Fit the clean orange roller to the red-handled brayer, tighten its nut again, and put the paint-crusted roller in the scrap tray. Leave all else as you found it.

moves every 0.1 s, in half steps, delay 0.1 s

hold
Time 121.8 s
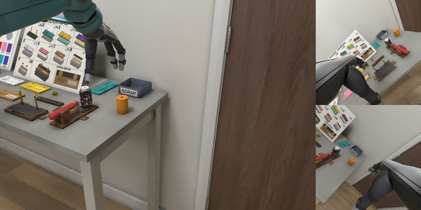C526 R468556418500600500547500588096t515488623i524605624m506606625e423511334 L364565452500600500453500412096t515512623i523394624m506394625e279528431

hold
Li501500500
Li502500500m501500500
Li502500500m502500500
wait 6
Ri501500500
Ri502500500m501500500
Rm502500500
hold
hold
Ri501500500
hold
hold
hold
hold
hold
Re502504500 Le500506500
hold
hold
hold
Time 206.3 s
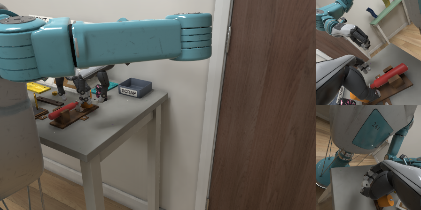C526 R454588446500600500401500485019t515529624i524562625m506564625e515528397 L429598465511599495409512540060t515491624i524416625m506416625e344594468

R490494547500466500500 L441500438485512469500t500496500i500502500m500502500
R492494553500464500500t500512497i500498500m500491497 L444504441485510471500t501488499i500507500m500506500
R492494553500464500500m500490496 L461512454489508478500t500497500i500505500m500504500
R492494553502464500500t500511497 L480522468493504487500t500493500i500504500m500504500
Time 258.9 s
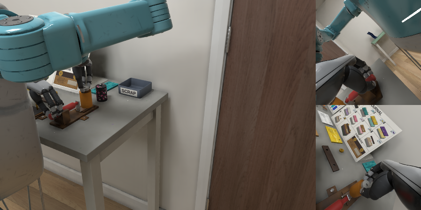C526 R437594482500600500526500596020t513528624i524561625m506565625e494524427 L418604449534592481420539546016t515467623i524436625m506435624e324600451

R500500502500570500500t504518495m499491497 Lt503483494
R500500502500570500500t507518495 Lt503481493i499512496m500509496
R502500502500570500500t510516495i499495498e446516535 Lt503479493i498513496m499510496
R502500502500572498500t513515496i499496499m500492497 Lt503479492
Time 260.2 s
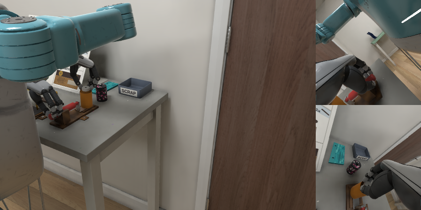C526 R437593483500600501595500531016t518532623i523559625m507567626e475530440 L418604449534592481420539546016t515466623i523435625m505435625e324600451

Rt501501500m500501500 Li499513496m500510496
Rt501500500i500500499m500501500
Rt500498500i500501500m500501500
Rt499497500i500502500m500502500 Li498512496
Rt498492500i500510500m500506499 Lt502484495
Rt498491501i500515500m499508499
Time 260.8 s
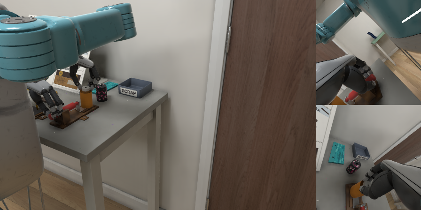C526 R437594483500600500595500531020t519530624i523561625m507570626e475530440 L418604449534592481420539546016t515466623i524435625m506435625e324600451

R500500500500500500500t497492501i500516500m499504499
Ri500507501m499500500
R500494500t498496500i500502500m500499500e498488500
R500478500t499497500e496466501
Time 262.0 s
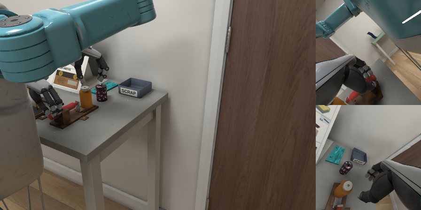C526 R447583475500600500582500558045t515517624i523577625m506577625e492517428 L417601450534592481420539546019t515468624i524434625m506434624e324600453

R546494467500460500500e565486434 L518458553500484510500t500507500i500496500m500495500
R546494467500460500500e565486426 L539468573502476516500t500512501i500490501m500490501
R546492469500462500500e560488421 L552476585502470520500t500506501i500496501m500496501
R546492469500462500500 L559480589505468521500t500508500i500493500m500493500
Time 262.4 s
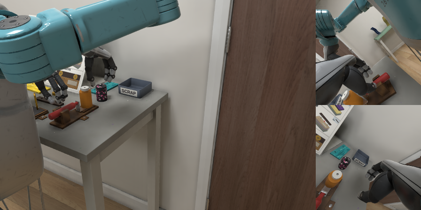C526 R458581467500600501559500581045t515517624i523577625m506577625e506514413 L423593465527595487410530533036t515478624i524427626m506427625e336597464

R544494467500460500500 L562480591505468521500t500503500i500497500m500497500
R544494467500460500500 L562482591505468521500t500508500i500492500m500492500
R544492469500460500500 L560482591507466521500t500503500i500497500m500497500
R546492469500462500500 L558482592507466521500t500507500i500493500m500493500
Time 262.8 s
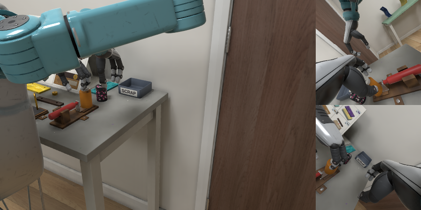C526 R467580461500600501533499594045t515517624i523577625m506577625e516515392 L436589484513599495402514511048t515484624i524421626m506421625e352588475

R546492467500460500500 L557486590506468519500t500503500i500498500m500498500
R546492467500460500500 L553500582504474518500t500506500i500495500m500495500
R546494467498460500500 L544516566505480513500i500498500m500498500
R544494469498460500500 L525532537
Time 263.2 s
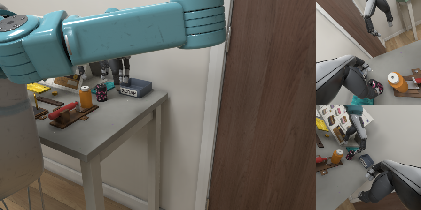C526 R475579454500600501509499600045t515517624i523577625m506577625e519519371 L446588499502600499400502494057t515488624i524417626m506417625e365578482

R544492469500460500500 L507536513502496502500
R544492467500460498500 L498524500
R546494467500460498500
R544494469500462500500
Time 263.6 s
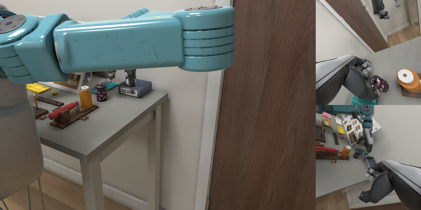C526 R484577448500600500480500598045t515517624i523577625m506577625e518523356 L447593502500600500400500490059t515490624i524416626m506416625e364579481

R539494475500466500500
R529496481500474500500
R518498488500482498500
R509498494
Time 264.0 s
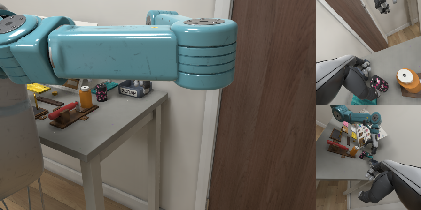C526 R492576442500600501459499591045t515517624i523577625m506577625e517525351 L447593502500600500400500491059t515490624i524416626m506416625e364579481

R502500498498496500500
R500500500
R500500500500500500500
hold
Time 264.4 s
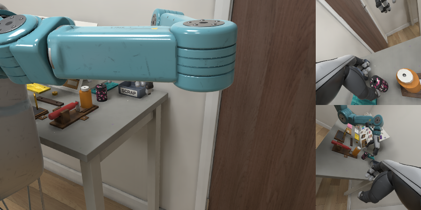C526 R492576442499600500457499590045t515517624i523577625m506577625e517525351 L447594502500600500400500491059t515490624i524416626m506416625e364579481

hold
L500512502m500501500
L502524502t500498500i500502500m500502500
L502534502t501496500i500501500
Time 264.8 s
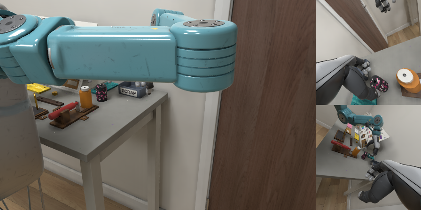C526 R492576442500600501457499590045t515517624i523577625m506577625e517525351 L447595502500600500400500491059t515490624i524416626m506416625e364580480

L503534503t500498500m500502500
L500532502t500497500i500501500
L500526502t500493500i500504500m500504500
L500516502t500501500i500501500m500501500
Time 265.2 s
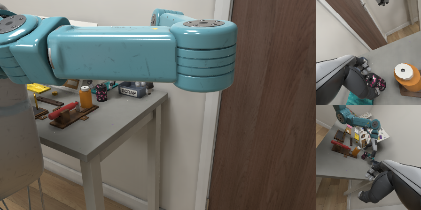C526 R492576442500600501457499590045t515517624i523577625m506577625e517525351 L448602503500600500400500491054t515487624i524418626m506418625e363582478

Lt500502500
Lm500498500
Lt500497500i500503500m500503500
Lt500491500i500509500m500509500
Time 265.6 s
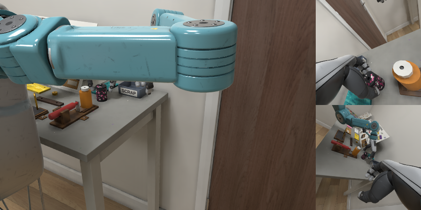C526 R492576442500600501457499590045t515517624i523577625m506577625e517525351 L448603503500600500400500491052t515487624i524419626m506420625e363582478

Lt500489500i500512500m500512500
Lt500496500i500502500m500501500
Lt501494499i500500499m500500499
Lt501489498i499502499m500502499
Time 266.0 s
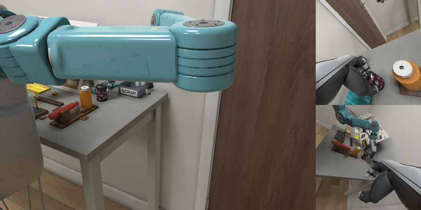C526 R492576442500600501457499590045t515517624i523577625m506577625e517525351 L448603503500600500400500491038t515479625i524426626m506426625e363583478

Lt501489498m500504499
Lt500488498i499508499m500507499
hold
hold
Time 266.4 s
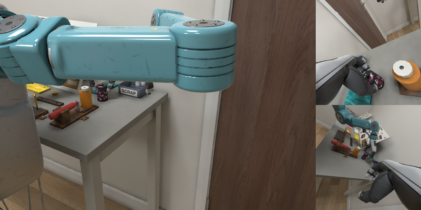C526 R492576442500600501457499590045t515517624i523577625m506577625e517525351 L448603503500600500400500491035t515477624i523427625m506427625e363583478

hold
L500482500m500506498
L500462500
L502440502
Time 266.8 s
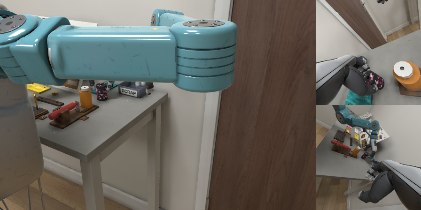C526 R492576442500600501457499590045t515517624i523577625m506577625e517525351 L448598503500600500400500491035t515478624i524427625m506428625e363581479

L507430505
L531440520500494500500
L555460537500488500500
L577480548500484500500
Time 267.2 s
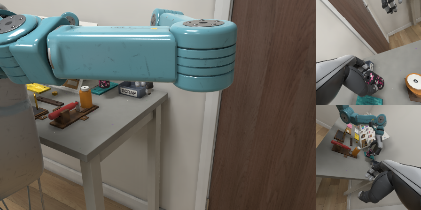C526 R492576442500600501457499590045t515517624i523577625m506577625e517525351 L456587508500600500401500485035t515478624i524427625m506428625e371573483

L584492555500480500500e562426513
L587498556500480500500e561414509
L578500554502480498500e562412502
L561500542502484498500e552426494
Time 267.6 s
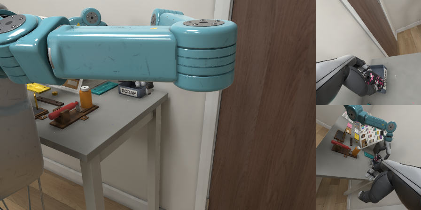C526 R492576442500600500457499590045t515517624i523577625m506577625e517525351 L471587517499600499404499473035t515478624i524427625m506428625e385556484

L541500528502490498500e539442491
L520500516e521468493
L508500506502498500500e505488497
Le498500500
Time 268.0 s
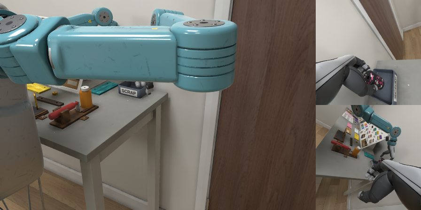C526 R492576442500600501457499590045t515517624i523577625m506577625e517525351 L477587521500600499405500469035t515478624i524427625m506428625e391547482

hold
L500498500502500498500
hold
L498500500500500500500
